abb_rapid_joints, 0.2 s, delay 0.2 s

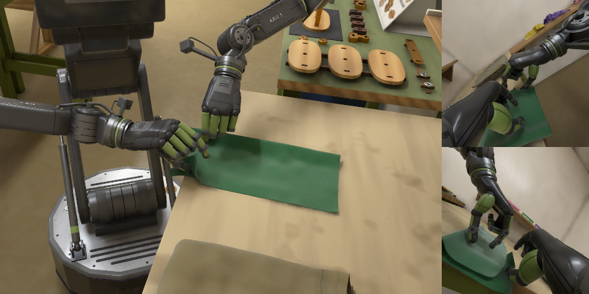R joints 50 27 -92 101 -61 -24 114, 438 118 835, 42 64 -64, 35 54 77, 26, tips 15 19 124, 15 76 125, 6 44 75, -10 40 66, -21 39 60. L joints 47 72 -81 136 13 -42 66, 375 164 830, 18 -19 -97, -87 43 -25, 14, tips 15 -27 125, 15 -67 125, 6 -44 74, -10 -40 66, -21 -39 60. Torso joints 384. Base. Camera 1055 -69 1383, -73 29 -62, 32 95 6
T_ROB_R: MoveAbsJ [49.6,27.4,-92.0,101.2,-61.1,-23.7,113.9], vmax, fine, tool0;
T_ROB_R: g_MoveTo 25.7;
T_ROB_R: Set_thumb [15.0,19.2,123.9];
T_ROB_R: Set_index [15.1,76.0,125.4];
T_ROB_R: Set_middle [6.3,43.8,74.6];
T_ROB_R: Set_ring [-10.2,40.4,65.7];
T_ROB_R: Set_little [-21.1,39.2,59.8];
T_ROB_L: MoveAbsJ [46.8,71.5,-80.9,136.5,13.2,-41.7,66.2], vmax, fine, tool0;
T_ROB_L: g_MoveTo 13.7;
T_ROB_L: Set_thumb [14.6,-26.5,124.5];
T_ROB_L: Set_index [15.3,-66.8,125.0];
T_ROB_L: Set_middle [6.5,-43.7,74.2];
T_ROB_L: Set_ring [-10.0,-40.3,66.3];
T_ROB_L: Set_little [-20.9,-39.0,59.7];
Set_torso [383.5];
Set_base [0.0,0.0,0.0];

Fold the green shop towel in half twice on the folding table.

T_ROB_R: MoveAbsJ [49.5,27.3,-91.9,101.0,-61.4,-23.6,114.1], vmax, fine, tool0;
T_ROB_R: g_MoveTo 31.7;
T_ROB_R: Set_thumb [15.0,13.2,125.2];
T_ROB_R: Set_middle [6.3,43.8,74.7];
T_ROB_R: Set_ring [-10.3,40.2,65.4];
T_ROB_R: Set_little [-21.0,39.2,59.9];
T_ROB_L: g_MoveTo 13.4;
T_ROB_L: Set_thumb [14.8,-26.7,124.5];
T_ROB_L: Set_index [15.2,-66.7,125.0];
T_ROB_L: Set_middle [6.4,-43.6,74.2];
T_ROB_L: Set_ring [-10.0,-40.4,66.4];
T_ROB_L: Set_little [-20.7,-39.0,59.8];
